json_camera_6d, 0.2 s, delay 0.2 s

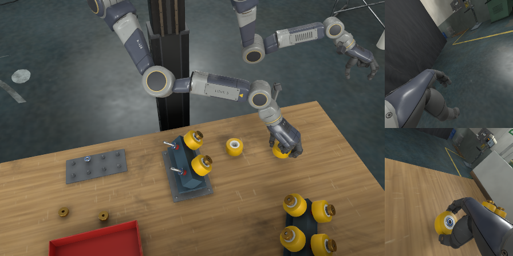R 303 69 1019, 0 65 76, 86 39 -33, 52, tips 15 12 124, 24 79 125, 6 79 125, -10 43 56, -22 42 51. L 668 -208 1213, 20 73 65, -94 -5 35, 62, tips 15 -8 124, 24 -85 125, 6 -85 125, -10 -40 67, -21 -39 59. Base. Camera 870, 0 -65 -76
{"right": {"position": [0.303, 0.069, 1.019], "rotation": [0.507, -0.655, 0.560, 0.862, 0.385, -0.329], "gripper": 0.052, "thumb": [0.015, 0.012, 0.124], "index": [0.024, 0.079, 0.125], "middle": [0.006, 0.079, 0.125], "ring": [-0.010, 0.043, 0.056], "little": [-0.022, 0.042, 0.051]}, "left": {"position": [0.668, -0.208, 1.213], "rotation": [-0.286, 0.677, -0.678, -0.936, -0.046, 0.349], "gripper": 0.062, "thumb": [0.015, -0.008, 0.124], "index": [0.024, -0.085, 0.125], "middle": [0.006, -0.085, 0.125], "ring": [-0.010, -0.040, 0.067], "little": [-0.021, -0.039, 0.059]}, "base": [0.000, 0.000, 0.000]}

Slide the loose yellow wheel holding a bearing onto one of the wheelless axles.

{"right": {"position": [0.292, 0.039, 0.979], "rotation": [0.506, -0.656, 0.560, 0.862, 0.386, -0.328], "gripper": 0.037, "thumb": [0.017, 0.042, 0.118], "index": [0.022, 0.064, 0.123], "middle": [0.006, 0.064, 0.121], "ring": [-0.011, 0.042, 0.056], "little": [-0.021, 0.041, 0.051]}, "left": {"position": [0.668, -0.208, 1.214], "rotation": [-0.286, 0.677, -0.678, -0.936, -0.046, 0.349], "gripper": 0.062, "thumb": [0.015, -0.009, 0.124], "index": [0.024, -0.084, 0.125], "middle": [0.006, -0.085, 0.125], "ring": [-0.010, -0.040, 0.066], "little": [-0.021, -0.039, 0.059]}, "base": [0.000, 0.000, 0.000]}
